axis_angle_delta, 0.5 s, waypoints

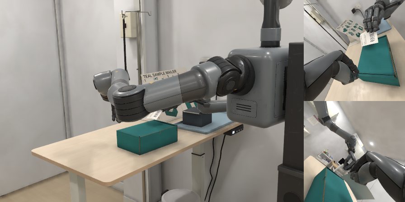R 525 69 1045, 27 74 -62, 3 63 77, 0, tips 17 43 122, 24 56 124, 6 55 124, -13 54 120. L 577 270 1026, 7 -9 -99, -64 76 -12, 0, tips 16 -41 123, 24 -52 124, 6 -51 124, -13 -52 121. Base. Camera -587 1022 1392, 76 -61 -21, -63 -78 -3

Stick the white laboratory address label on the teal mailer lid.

right position: -1.1 3.4 -3.8; rotation: 0.00 -0.06 1.00 12.3; thumb: 0.1 1.0 -0.4; index: -0.1 -0.9 -0.4; middle: 0.0 -0.2 0.0; ring: 0.0 -0.1 0.0
left position: 0.8 -7.7 -0.1; rotation: -0.87 0.21 -0.45 0.1; thumb: 0.0 -0.1 -0.1; index: 0.0 0.2 0.0; middle: 0.0 0.1 0.0; ring: 0.0 -0.1 0.0
base: 0.0 0.0 0.0
